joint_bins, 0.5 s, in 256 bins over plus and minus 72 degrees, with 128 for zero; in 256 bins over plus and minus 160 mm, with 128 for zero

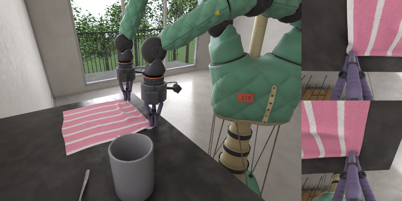R joints 58 6 36 95 -24 26 -22, 271 -561 12, 2 -2 -100, -28 -96 2, 4. L joints -50 90 -3 47 -15 60 43, 453 -380 13, 2 -2 -100, -27 -96 2, 4. Torso joints 326. Camera 947 -228 333, -87 -28 -41, -29 96 -3

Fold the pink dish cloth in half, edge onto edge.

127 116 126 138 131 133 125 0 126 112 132 144 128 125 131 0 128
